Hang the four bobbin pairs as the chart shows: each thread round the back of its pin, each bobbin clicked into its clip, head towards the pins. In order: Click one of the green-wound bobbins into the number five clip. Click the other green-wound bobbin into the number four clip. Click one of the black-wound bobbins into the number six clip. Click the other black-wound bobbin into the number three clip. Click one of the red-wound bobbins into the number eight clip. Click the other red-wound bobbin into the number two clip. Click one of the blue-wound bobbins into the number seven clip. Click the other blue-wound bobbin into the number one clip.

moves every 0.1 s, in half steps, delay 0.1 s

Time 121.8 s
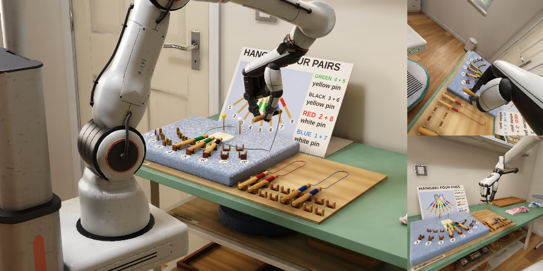C519 R539624660501600500424501565000t521552676i523581678m510564589r485560579l469560572e482537589

R485448545
R479448548500502500500
R478448550500502500500
R475450550
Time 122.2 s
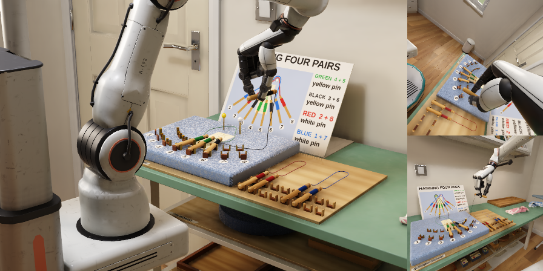C519 R535613671501600499425501566000t521552676i523581678m510564589r485560579l469560572e481537592

R474454549502502501500
R471458549
R468460546503502500500
R465460546503502500500
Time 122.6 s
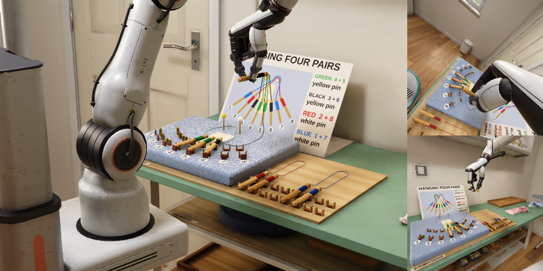C519 R529604682501600499426501567000t521552676i523581678m510564589r485560579l469560572e480537595

R464460548503502500500
R465464546
R462466547502504501500
R461466545
